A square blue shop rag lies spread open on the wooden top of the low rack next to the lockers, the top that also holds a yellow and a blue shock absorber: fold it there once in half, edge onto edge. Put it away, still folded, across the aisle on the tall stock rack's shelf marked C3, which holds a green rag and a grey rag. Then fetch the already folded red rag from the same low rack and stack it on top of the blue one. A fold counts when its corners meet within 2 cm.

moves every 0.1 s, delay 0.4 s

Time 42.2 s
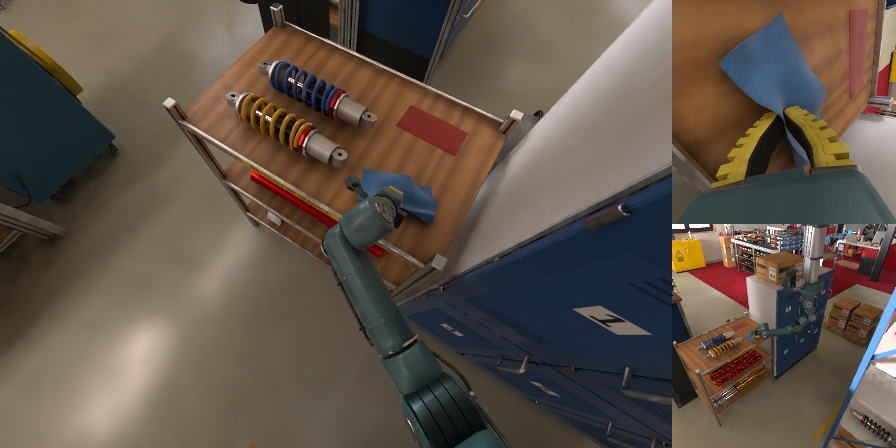C569 R534656327535577554542436564000e536613226

hold
hold
hold
hold
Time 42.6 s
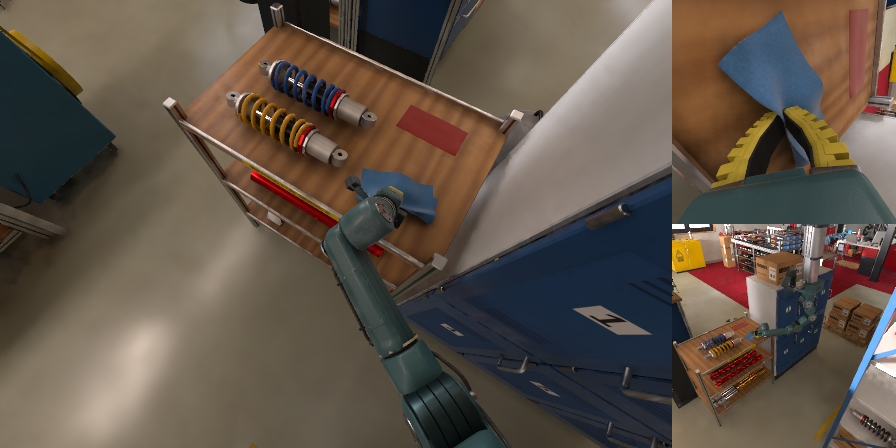C569 R534656327535577554542436564000e536613226

hold
hold
hold
hold
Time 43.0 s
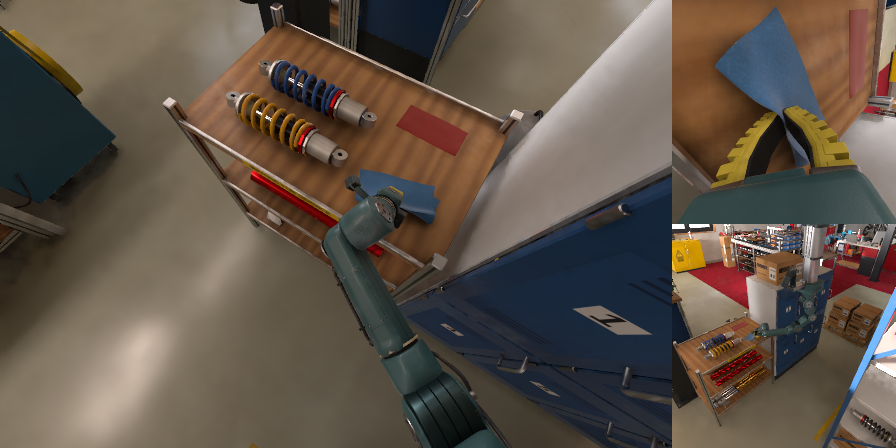C569 R534656327535577554542436564000e536613226

hold
hold
hold
hold
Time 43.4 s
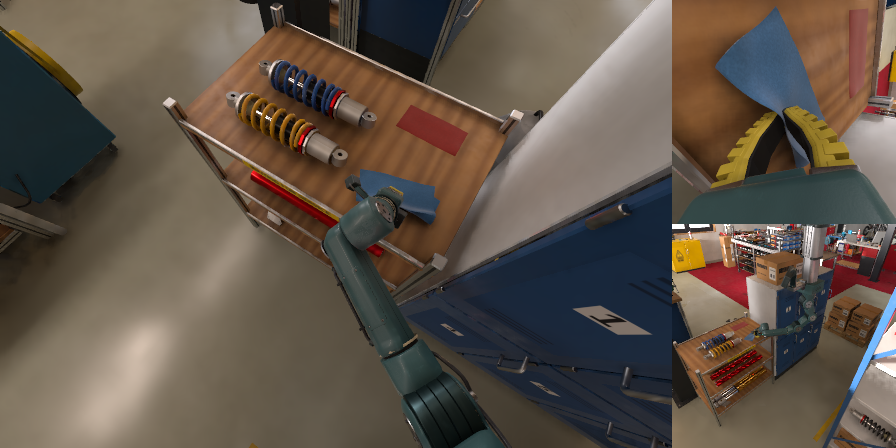C569 R534656327535577554542436564000e536613226

hold
hold
hold
hold
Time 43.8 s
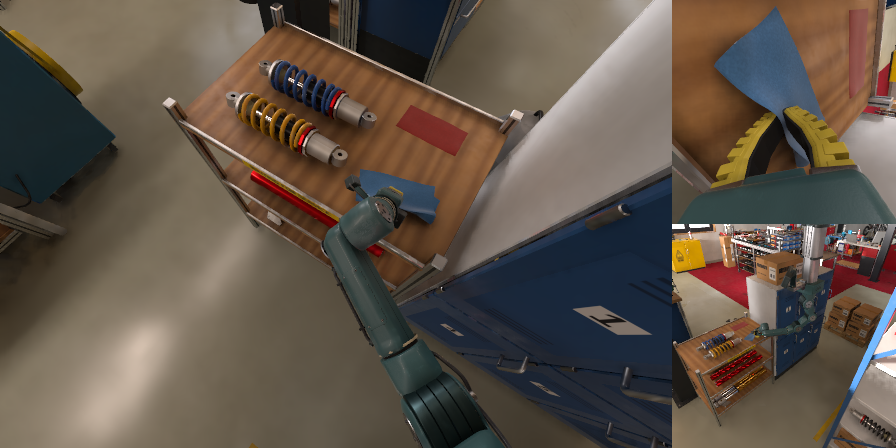C569 R534656327535577554542436564000e536613226

hold
hold
hold
hold
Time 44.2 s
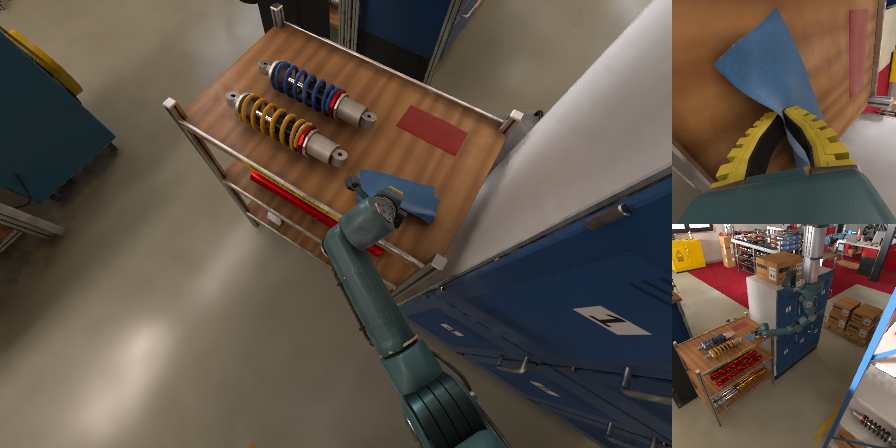C569 R534656327535577554542436564000e536613226

hold
hold
hold
hold
